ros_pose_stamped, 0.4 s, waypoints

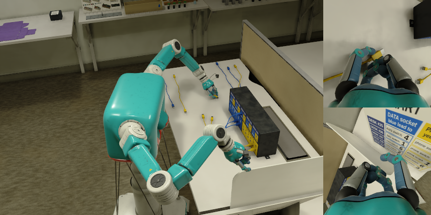R 532 -336 1025, 64 0 -77, -77 0 -64, 0, tips 0 17 97, 19 0 123, 0 -16 72, -18 0 123. L 416 621 725, 58 -29 -76, 68 -34 64, 0, tips 0 -17 96, 14 0 123, 0 16 69, -15 0 123. Base. Camera 369 -1323 2014, -14 80 -58, 99 13 -7
right_pose: {position: {x: 0.5316, y: -0.3365, z: 1.0252}, orientation: {x: -0.664, y: 0.665, z: -0.243, w: 0.240}}
right_gripper: {position: 0.0000}
right_thumb: {thumb_x: 0.0000, thumb_y: 0.0165, thumb_z: 0.0969}
right_index: {index_x: 0.0186, index_y: 0.0000, index_z: 0.1233}
right_middle: {middle_x: 0.0000, middle_y: -0.0158, middle_z: 0.0721}
right_ring: {ring_x: -0.0182, ring_y: 0.0000, ring_z: 0.1234}
left_pose: {position: {x: 0.4161, y: 0.6213, z: 0.7248}, orientation: {x: 0.800, y: 0.493, z: 0.180, w: 0.292}}
left_gripper: {position: 0.0000}
left_thumb: {thumb_x: 0.0000, thumb_y: -0.0173, thumb_z: 0.0964}
left_index: {index_x: 0.0144, index_y: 0.0000, index_z: 0.1232}
left_middle: {middle_x: 0.0000, middle_y: 0.0162, middle_z: 0.0690}
left_ring: {ring_x: -0.0147, ring_y: 0.0000, ring_z: 0.1235}
base: {forward: 0.0000, left: 0.0000, turn_left: 0.000}

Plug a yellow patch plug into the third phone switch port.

right_pose: {position: {x: 0.5315, y: -0.3364, z: 1.0252}, orientation: {x: -0.664, y: 0.665, z: -0.243, w: 0.240}}
right_thumb: {thumb_x: 0.0000, thumb_y: 0.0238, thumb_z: 0.0855}
right_index: {index_x: 0.0183, index_y: 0.0000, index_z: 0.1233}
right_middle: {middle_x: 0.0000, middle_y: -0.0169, middle_z: 0.0774}
right_ring: {ring_x: -0.0181, ring_y: 0.0000, ring_z: 0.1235}
left_pose: {position: {x: 0.4113, y: 0.6255, z: 0.7236}, orientation: {x: 0.800, y: 0.493, z: 0.180, w: 0.292}}
left_thumb: {thumb_x: 0.0000, thumb_y: -0.0233, thumb_z: 0.0851}
left_index: {index_x: 0.0159, index_y: 0.0000, index_z: 0.1234}
left_middle: {middle_x: 0.0000, middle_y: 0.0164, middle_z: 0.0763}
left_ring: {ring_x: -0.0142, ring_y: 0.0000, ring_z: 0.1225}
